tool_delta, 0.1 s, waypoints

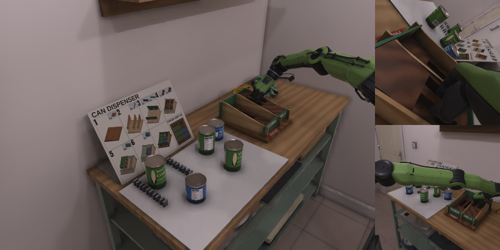R 347 650 1300, -26 94 23, -69 -2 -72, 3, tips 15 33 124, 16 59 125, 7 44 64, -10 38 58. Base. Camera 1541, -1 52 86, 100 2 0

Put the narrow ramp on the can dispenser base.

R509499523501500500497t505534483i507464480m500500500r500500500 B500500500
